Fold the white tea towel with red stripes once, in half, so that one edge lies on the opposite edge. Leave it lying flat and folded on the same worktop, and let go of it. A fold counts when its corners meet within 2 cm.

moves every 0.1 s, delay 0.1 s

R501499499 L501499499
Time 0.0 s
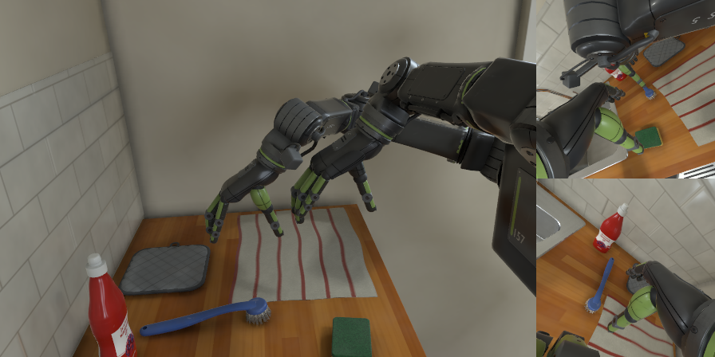C523 R484602429500600500400500499096t515488623i521606624m504606625r487607622l472604602e547568494 L524585416500600501600500501096t515512623i521394624m504394625r487393622l472396602e566531340

R501496499 L501497499
R501490500e500492500 L501490499e499492500
R501481500e500483500 L502481500e499483500
R501475499e500477499 L501475500e500478500
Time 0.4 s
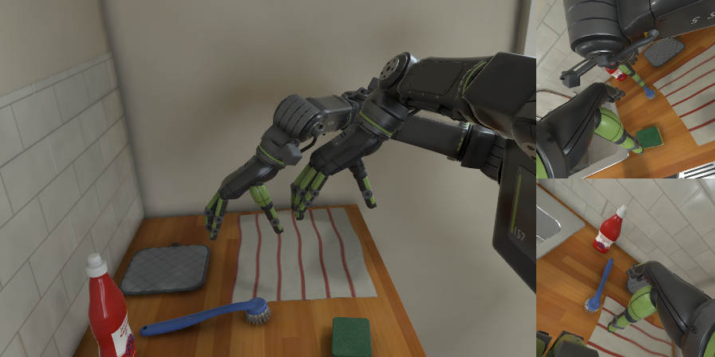C523 R484599429501600500400501499096t515488623i521606624m504606625r487607622l472604602e547567494 L524582416501600501600499501096t515512623i521394624m504394625r487393622l472396602e566530340

R502474499e500477498 L501474499e500478500
R502474500e500478499 L501475499e500479500
R501477500e500480499 L501478499e499480500
R501479500e499481499 L502479500e499480500
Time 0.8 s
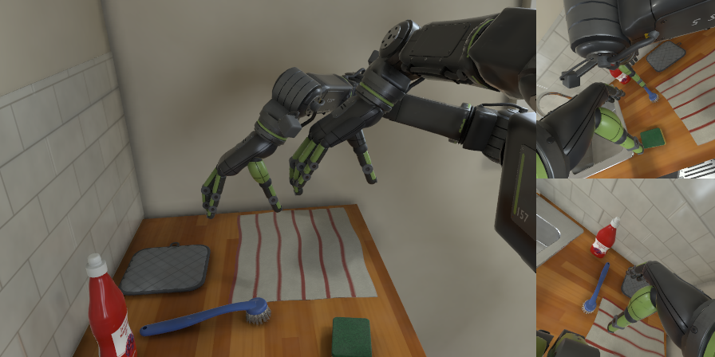C523 R484588429500600500400500499096t515488623i521606624m504606625r487607622l472604602e548557493 L524571416501600501600499501096t515512623i521394624m504394625r487393622l472396602e567520340

R501482499e499481500 L502481500e498481500
R501487499e499484500 L501487499e498483500
L501495499
hold
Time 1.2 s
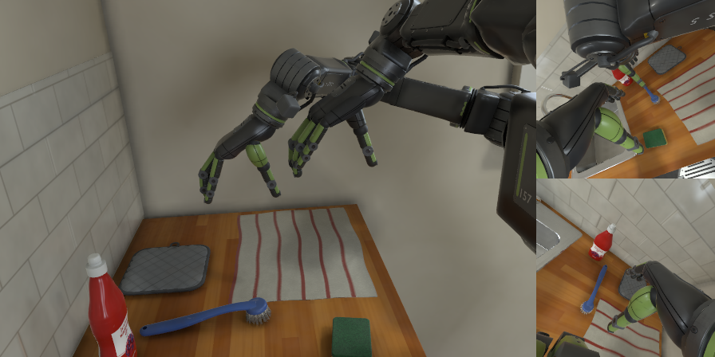C523 R484581429500600500400500499096t515488623i521606624m504606625r487607622l472604602e548549494 L524565416500600501600500501096t515512623i521394624m504394625r487393622l472396602e567512340

hold
hold
hold
hold
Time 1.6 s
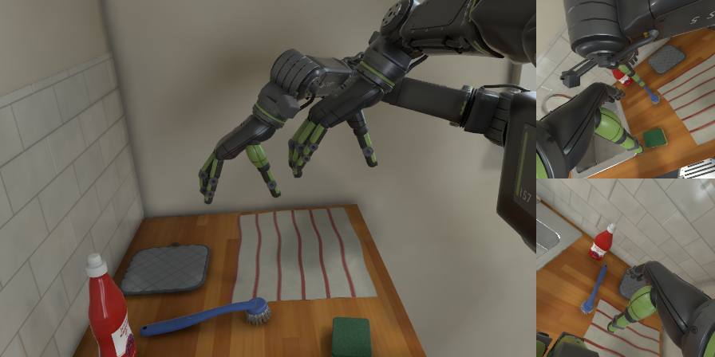C523 R484582429500600500400500499096t515488623i521606624m504606625r487607622l472604602e548548494 L524565416501600501600499501096t515512623i521394624m504394625r487393622l472396602e567511340

Li499500500m500510500r500504501
Li497500500m500534493r500524499l501512505
Li495500500m501554471r501557481l505543504
Li495500500m502548457r502558455l507562480
Lm501525463r502536452l505548456
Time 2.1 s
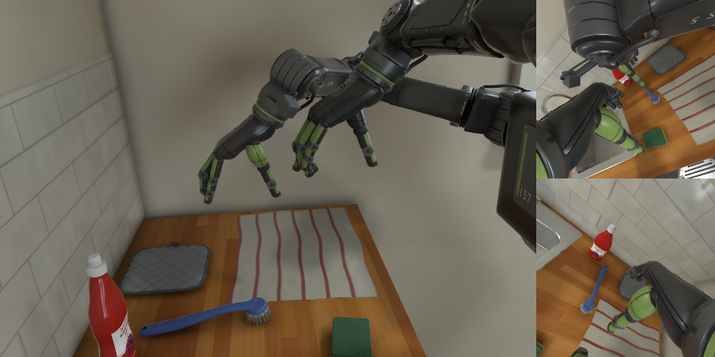C523 R484582429500600500400500499096t515488623i521606624m504606625r487607622l472604602e548548494 L524565416501600501600499501084t515512623i518395624m505431615r487425619l474414609e567511340

Lr501510466l502520459
Lm501502493r501501487l500502478
Lm501500495r501500495l501500495
Ll501500498
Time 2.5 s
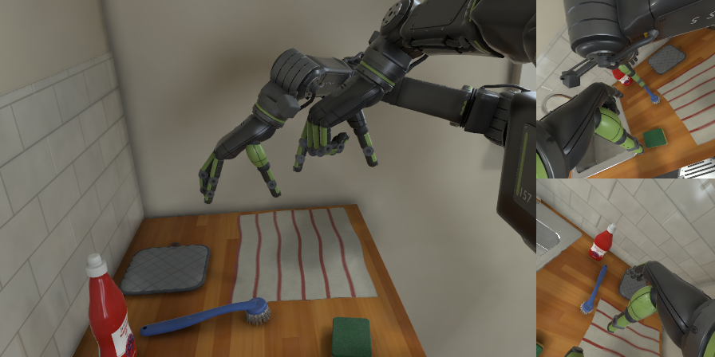C523 R484582429500600500400500499096t515488623i521606624m504606625r487607622l472604602e548548494 L524565416500600501600499501072t515512623i515395624m506457578r490460568l478462564e567511340

Rm500497500 Lr500500499l501500498
Ri498500500m500480498r500487501l500497502
Ri496500500m501453483r500460494l502476507
Ri495500500m502445459r502440468l506444494 Ll500499499
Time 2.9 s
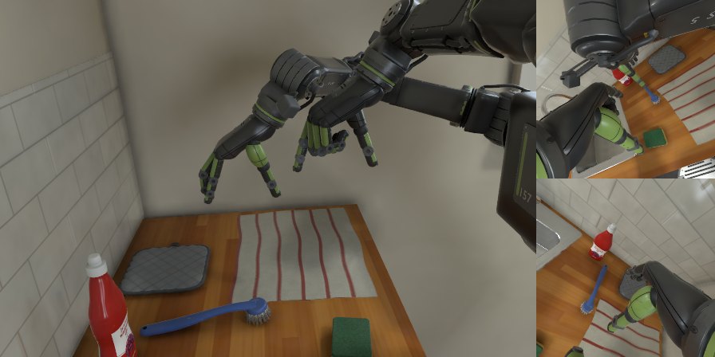C523 R484582429500600500400500499096t515488623i521606624m504599625r487603622l472604603e548548494 L524565416501600501600499501072t515512623i515395624m507456575r490460567l479462561e567511340

Rm502462455r503451451l507440465
Ri498500500m501486469r502478455l504464454
Rr501496476l501493468
Rm500500496r500500492l500501487
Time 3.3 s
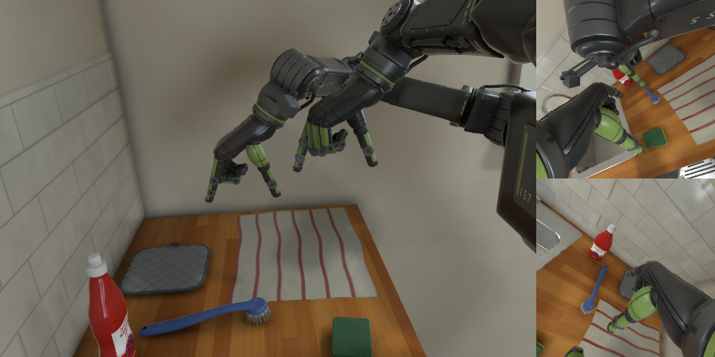C523 R484582429500600500400500499071t515488623i516604624m506544582r490541582l479540583e548548494 L524565416501600501600499501072t515512623i515395624m507456575r490460567l479461560e567511340

Rr500500498
Rr500500499l501500498
Rr500500499l501500498
hold
Rl500500499
hold
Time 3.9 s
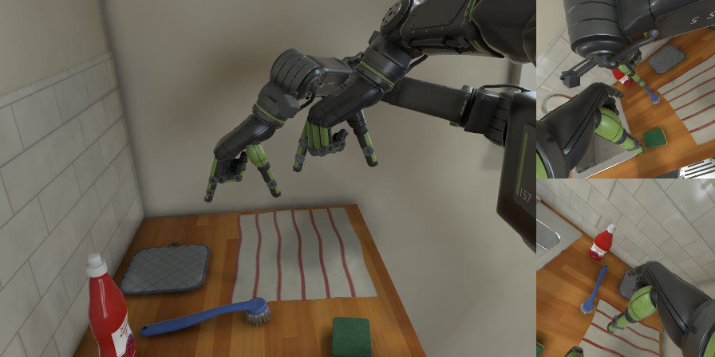C523 R484582429500600500400500499072t515488623i515606624m506544574r490540566l479539560e548548494 L524565416501600501600499501072t515512623i515395624m507456575r490460567l479461560e567511340

hold
R504500498498502499500t500508502i500493502 L501500500t500492502i500514502
R508503496495505496500t500512501i500489501 L500502501t500488502i500517502
R513507493490509492500t500512501i500487501 L499505502t500488501i500515501
R518510489484513489500t500511500i500488500 L499507502t500490500i500510500
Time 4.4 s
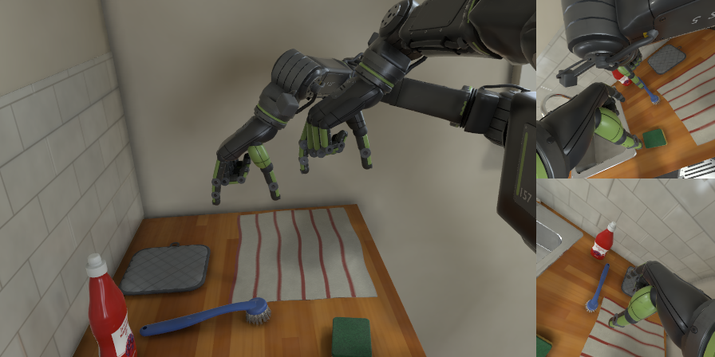C523 R486583428504600495400505504057t515497625i515596626m506544574r490540566l479539560e547549494 L524566416501600501600499501055t515503625i515409626m507456575r490460567l479461560e566511341

R523510482478518485500t500511500i500490500 L499508503t500491500i500504500
R527509476474522481500t500507500m500500499r500500499l500500499 L498510504t500494500i500499500
R529506471470525478500t500502500m501500500r500500499l500501500 L497512505t500494500i500507500m500500499r500499499l500500499
R527501468467528476500t500504500i500494500m500500499 L497514505499500500500t500499500i500502500
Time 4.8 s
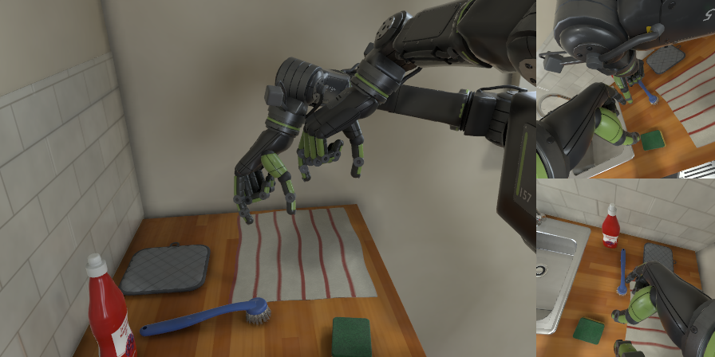C523 R497587418521588458409534526041t515508625i515584625m506544574r490540566l479539559e547555496 L522570418501600501600499501043t515493625i515414626m507456575r490460567l479461560e564513342

R522495468465529474500t501516499i501484499m500500498r500501498l501500498 L496516505t500498500
R517490470465528474500t500503500i500497500m499500500r500500501l501500500 L496518507t500494499i501505499
R513484472466527475500t499497500i499506500m500500501 L495521509500501500500t501485498i502515498m500500497r500500497l500499498
R509479474467528476500t499492500 L495525511t500500499i500496500m500500501r500500501l500500501
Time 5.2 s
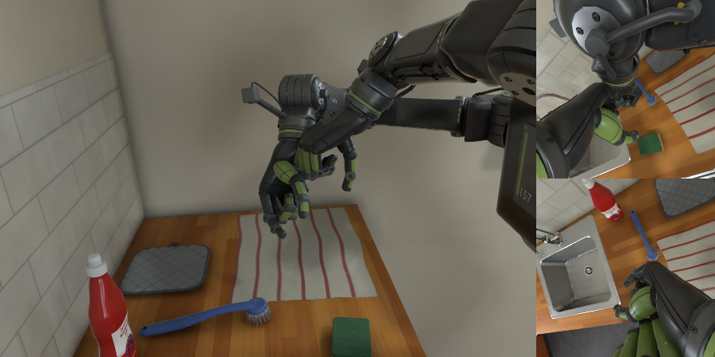C523 R505585405520544412445579527028t516516625i516576625m506544573r490540565l478541557e548567500 L520577420499600501600501502032t515487624i514425625m507456574r490459566l479461559e562515345

R504470477467528476500t498493500l503496505 L495530514499502498500t500505500i501486501r500500501l500500501
R501499499500500500500t497497499i500499500l504491508 L501499499500500500500t499508501i500476503m499500502
R506500497513492508500l505490509 L504496499501501499500i500470503
R504499493511502502500t498501499l502495508 Li502473500
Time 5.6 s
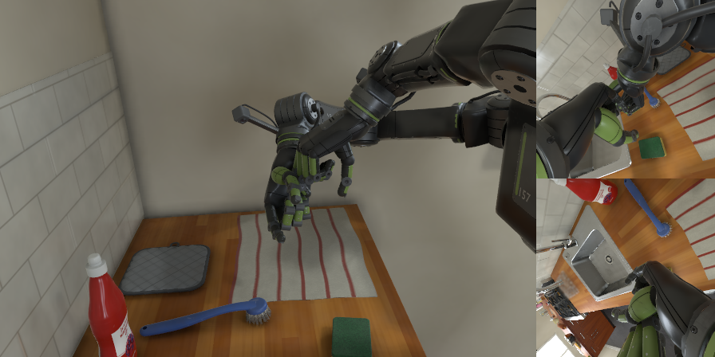C523 R503583405514518403461591511038t516510624i515582625m506544574r490540566l479540558e552579506 L519577420495600498600505504035t515489624i515423626m506456574r490459566l478461560e561515347

Rt499501500r500499500 Li502480499
Rt499501500l501499503 Li502481499
Rt499498500i500502500r500498500 L499503500i502481499
R505495497t499498500 L504502500i502480499
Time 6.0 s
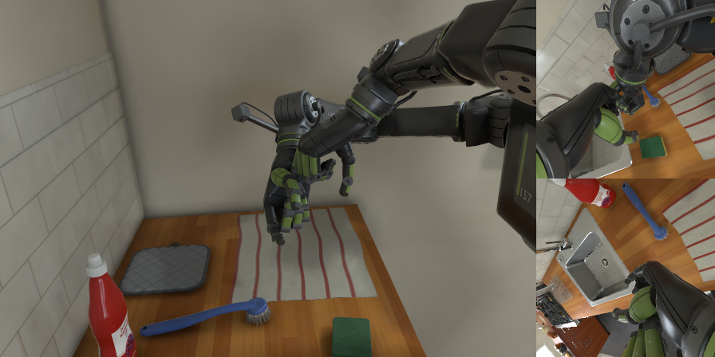C523 R503584404511520403463592515036t515512624i515581625m506544574r490542566l479539560e551576504 L519578419496600498600504504037t515490625i515420625m506456574r490459566l478461560e561515347

R504495497 L511501498i502480498
R503494497501503500500r499497500l501499502 L518501495i503482498
R502493496499505499500t501500500 L523501492500501498500
R499493496497508498500l501499501 L525501488i502494499
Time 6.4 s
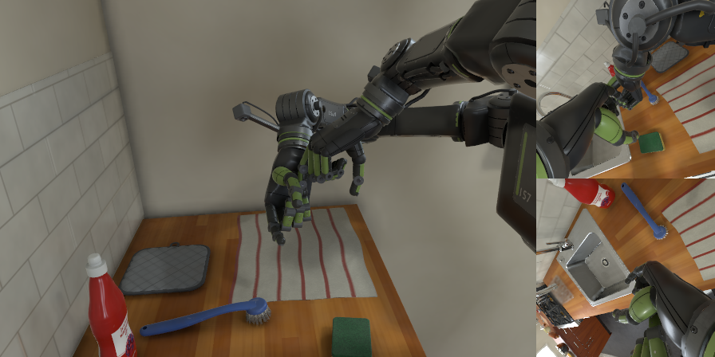C523 R503583404509519402464592514039t514510624i515583625m506544574r490540567l479539561e551576505 L524578419496600498600504503045t515490625i516404624m506456574r490459566l478461560e563514346

R496493498495510497500l501499500 L525502484i501503501
R492493501492512496500r500501499l501500499 L520507481i500514503
R488492505489514494500 L514512479i500523505
R488493506487517493500l500501498 L503515483i498515502
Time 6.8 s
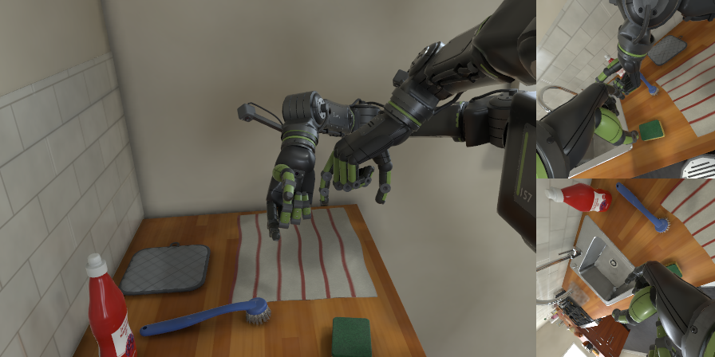C523 R501581404496510401470595510039t515510624i515583625m506544574r490539566l479538562e552577506 L532579413496600498600504503046t515490625i517401624m506456574r490459566l478461560e565513340

R486493509484519492500 L494519489499500499500
R484492515482521490500 L488521496499500499500i498505500
R481492519479524489500 L486521502e489510507
R479491524477526488500 L486520507500501500500
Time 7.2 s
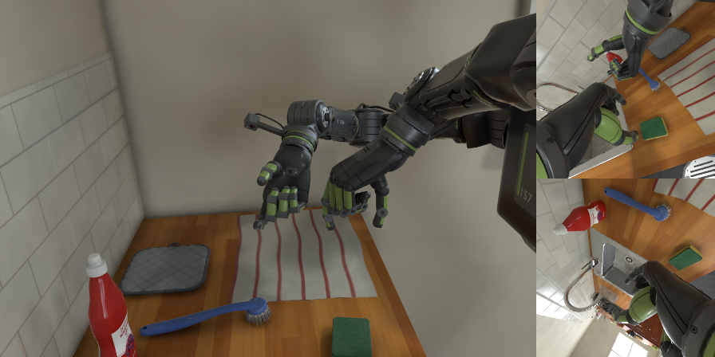C523 R492576409464486408485598491039t515510624i515583625m506544574r490540565l478539560e556581511 L530589408498600497600502503039t515490625i515416626m506456574r490459566l478461560e563516337

R478492530475527486500 L486519509
R479495536474528485500 L487519511
R480499541474529485500 L487519512499500500500
R484504546473528485500 L488518513
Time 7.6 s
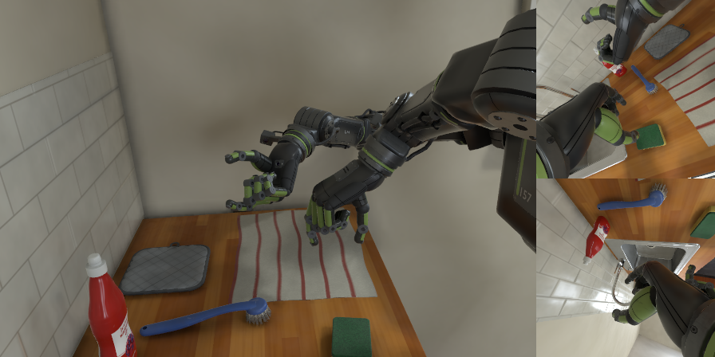C523 R480573425426469440495591460039t515510624i515583625m506544574r490540566l478539560e561586516 L523598413499600497600501502038t515490625i515417626m506456574r490459566l478461560e557521342

R487508550472528485500 L488517513
R490513554472528485500 L489517514500501500500
R493517557472528484500e520526504 L490518515
R498522559472527484500e522524505 L491518515
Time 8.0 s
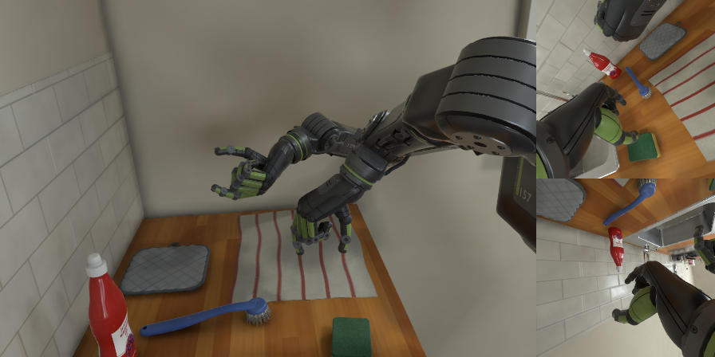C523 R473578449404474488490570429039t515510624i515583625m506544574r490540566l478539560e569597519 L517606419499600496600501501038t515490625i515417626m506456574r490459566l478461560e553527350

R502525561471527485500e524524504 L491518516
R507529561470527486500e526524503 L492518516500500500500
R511531560470527486500e525521502 L492518516
R514533556470526486500e524520500 L493518516e490526514
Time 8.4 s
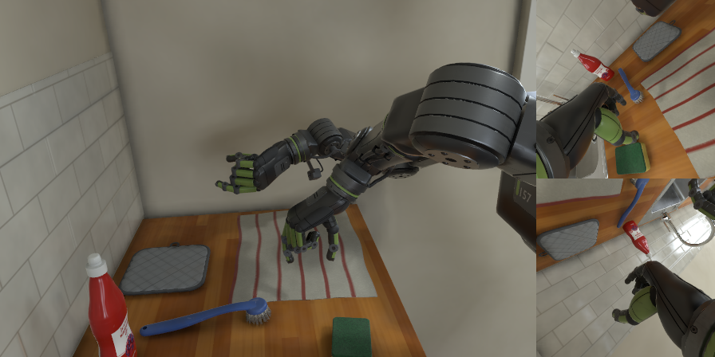C523 R474591478406501533470539413039t515510624i515583625m506544574r490540566l478539560e580607522 L513614427500600496600500501038t515490625i515417626m506456574r490459566l478461560e549533358

R516534554470526486500e522519498 L494518516500501500500e488532511
R519536549470527486500e520518496 L494520515e490533512
R522536546470527487500e518517495 L494520515e493532513
R524535541470527488500e516517493 L496520515e494532513
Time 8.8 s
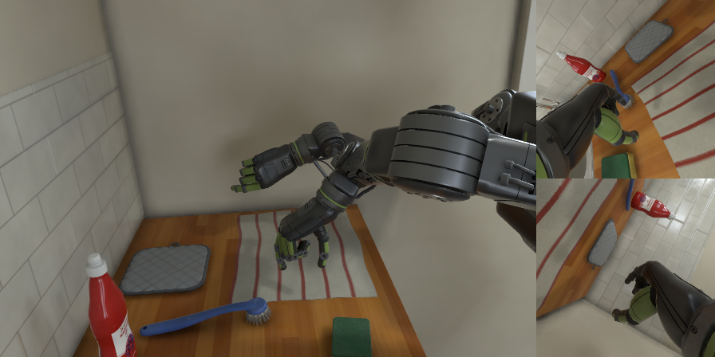C523 R482607502428540557441509419039t515510624i515583625m506544574r490540566l478539560e590615522 L509623434500600495600500500038t515490625i515417626m506456574r490459566l478461560e545545364

R526534535470527488500e513516491 L497519515e496532513
R527533528470528488500e509515489 L498518513500500500500e497530512
R527531522470528488500e506515488 L499516511e499528511
R527528516471527489500e504514487 L500514509e500527509
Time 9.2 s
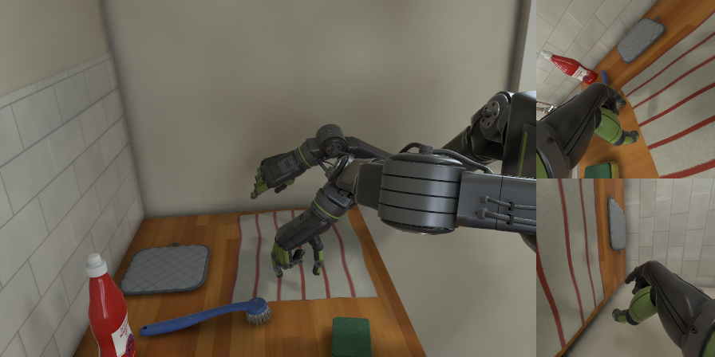C523 R494623518462575554414492450039t515510624i515583625m506544574r490540566l478539560e597621519 L508631441501600495600499500038t515490625i515417626m506456574r490459566l478461560e543558369

R525524510473525490500e502512488 L500512508e501525507
R521519506477521491500 L500511506500501500500e501522508
R517515503482517493500 L501509505e502516506
R513510501487513495500e499505492 L501506503e502513505
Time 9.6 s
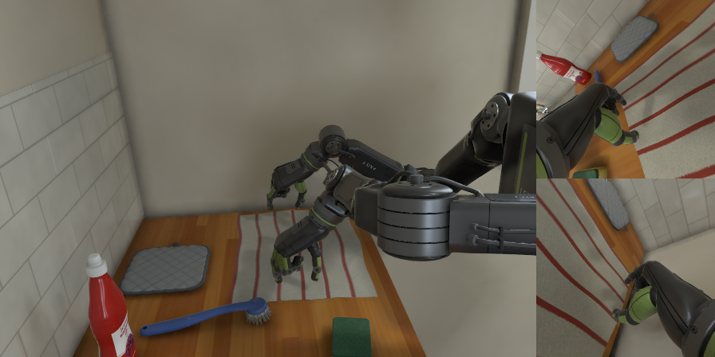C523 R504634522489595530401493486039t515510624i515583625m506544574r490540566l478539560e599627514 L507637444501600495600499500038t515490625i515417626m506456574r490459566l478461560e543569372

R509506500492509496500 L501504502e501512503
R506503499496504497500
hold
R501497499500500500500
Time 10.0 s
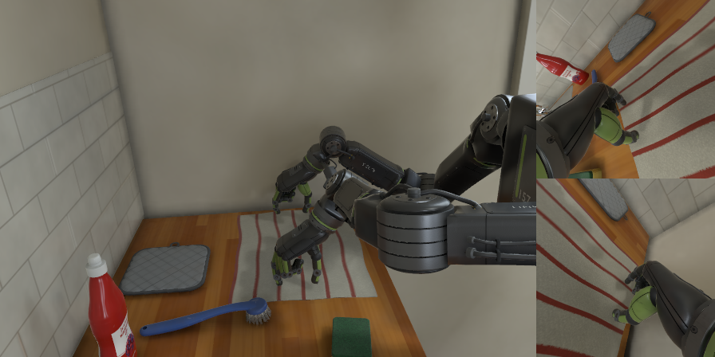C523 R508637522496598520400497498039t515510624i515583625m506544574r490540566l478539560e598629512 L507639445501600495600499499038t515490625i515417626m506456574r490459566l478461560e543574373

hold
R500499498
hold
hold
L502498498
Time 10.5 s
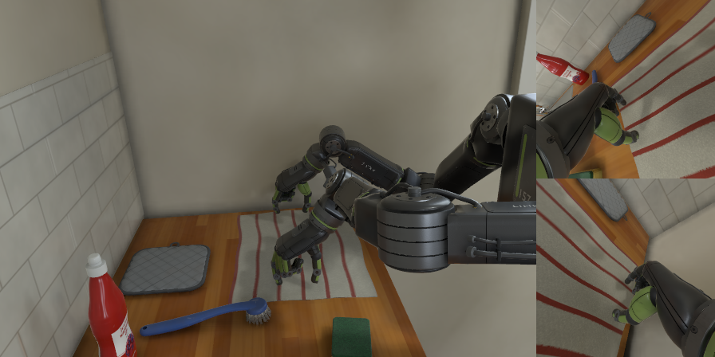C523 R508637522496598520400497498039t515510624i515583625m506544574r490540566l478539560e598629512 L507639445501600495600499499038t515490625i515417626m506456574r490459566l478461560e543573372

hold
hold
hold
R500503500 L501502500
R499507501 L501505502500500501500e502509506
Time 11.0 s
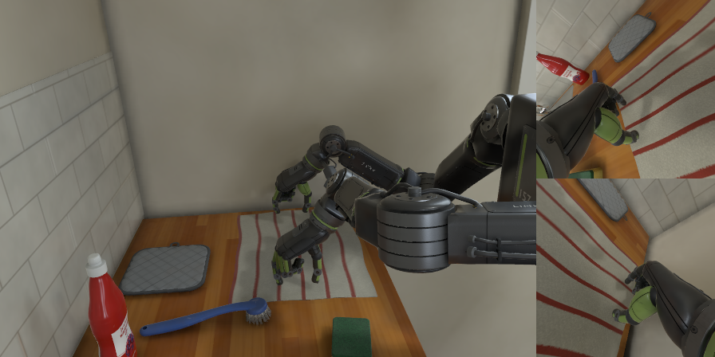C523 R508637522496598520400497498039t515510624i515583625m506544574r490540566l478539560e598629512 L507639445501600495600499499038t515490625i515417626m506456574r490459566l478461560e543573372

R499510501500501499500 L502508503e503516504
R500510500 L502509502500500501500e503515504
R500509499501500499500 L502508500e502512503
R501507499501500499500 L502506499500499501500e502511503
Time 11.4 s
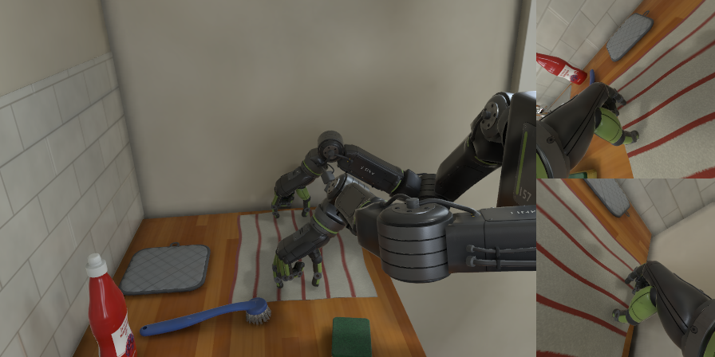C523 R507642522498598520400498498039t515510624i515583625m506544574r490540566l478539560e599629511 L507642446500600495600500500038t515490625i515417626m506456574r490459566l478461560e544578373

R501504499 L502505499i501501500e503513501
R501505500 L501506499t501495500i501506500m501500499r500500499l501500499e503512501
Lt501490499i501511499m501500497r500500497l501500497
R501505500t501500501 Lt502491499
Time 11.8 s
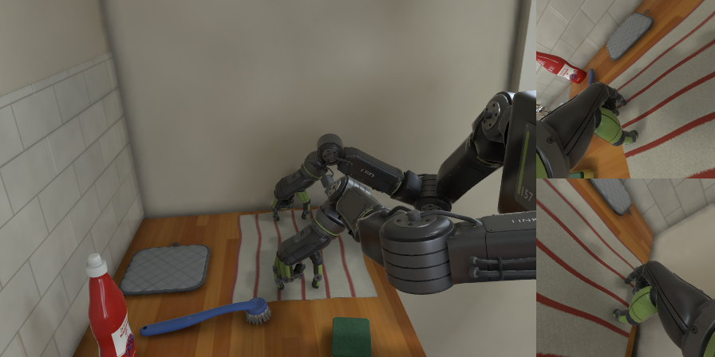C523 R507643522498598521400499499038t514510624i515583625m506544574r490540566l478539560e599629510 L507643447500600495600500500037t514489624i515418626m506456574r490459566l479461559e545582374

Lt501492500i500506500m500500497r500500497l501500497
Lm500500497r500500497l500500498
R501505500500500500500 Lm500500497
Rt501503500i500496500 Lt502493500i500502500r500499499l500499499
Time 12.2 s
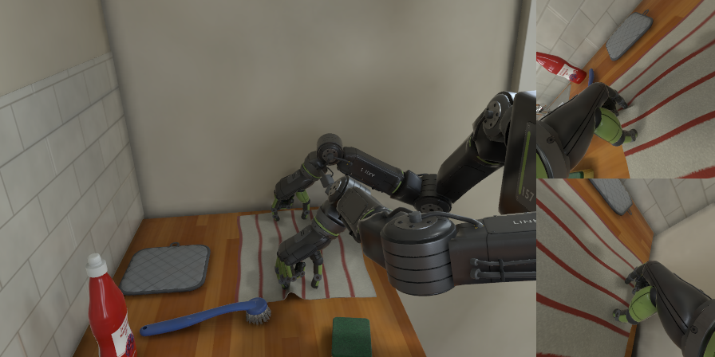C523 R507643522499598521400499499038t514511624i515583625m506544574r490540566l478539560e598629510 L508643447500600495600500500030t513487624i515426625m507456570r490460562l479461556e545582374

Rt501504500i500495500 Lt502484498i501510498
Ri500495500 Lt503474495i502521495m500500499r499499499
Rt501504500i500495500 Lt504466492i503526492m500500497r499499498l500499498
Rt501504500i500495500 Lt504471492i503520493r500500497
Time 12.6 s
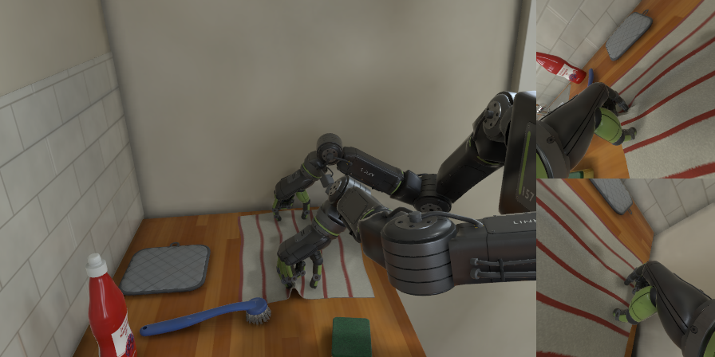C523 R507643522499598521400500499035t514511624i515579625m506544574r490540566l478539560e598629510 L508643447500600495600500500024t513483624i516433624m507456568r490459561l479460555e545582374

Ri500495500 Lt502482494i502513495m500500497r500499497l500499498
R501505500t500501500i500495500 Lt502484495i502513495m500499498l500499498
Ri500494500 Lt502483494i502514494m500499498r500499498
Ri500494500 Lt503482493i503516493
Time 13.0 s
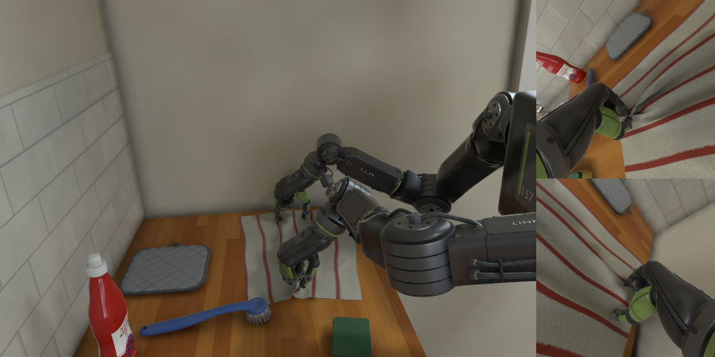C523 R507643522499598521400499499034t515511624i515575626m506544574r490540566l478539560e598629510 L508644447499600495600501500000t515462621i517447621m507456564r490458557l478458552e545583374

Ri500494500 L500503497t503481493i504517493r500499499
Ri501493499 Li504518492
Ri501492499 Lt503480492i504519491
Lt503478491i504520490
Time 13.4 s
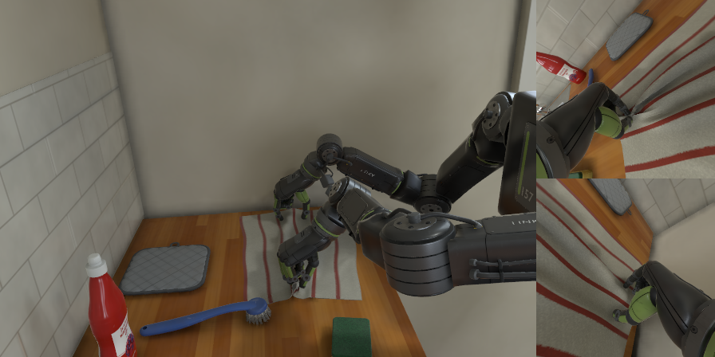C523 R507643522499598521400499499032t514510624i515570625m506544574r490540566l478539560e598629510 L508643447499600495600501500000t515461621i517447622m507455563r490457556l478458551e545582374

Ri500496500
Ri500496500
Ri500496500 Li504521490
Ri501495500
Ri501494500
Ri501494500 Lt503477490i504521489
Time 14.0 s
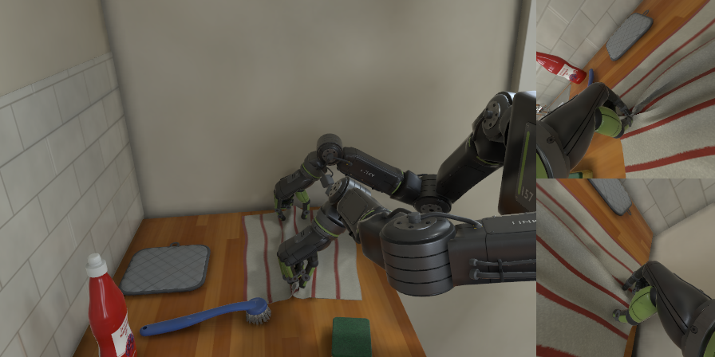C523 R507643522498598521400498499030t514510624i515565626m506544574r490540566l478539560e598629510 L507643447499600496600501500000t515461622i517447623m507455563r490457556l478458551e545582374

Ri501493499
Ri501491499
Li504522489
Ri501491499
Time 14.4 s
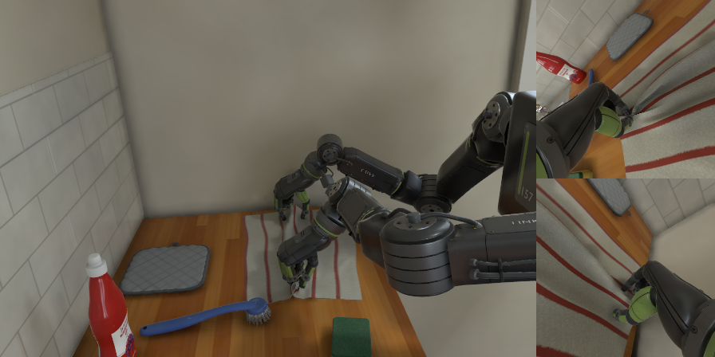C523 R506643522497598521400498499027t514511624i515562627m506544574r490540566l478539560e599629510 L507643447499600495600501500000t516461622i517447623m507455563r490457556l478458551e545582374

Ri501490499
Ri501490499 Lt503476490
Ri502489498
Rt501506500i502490497
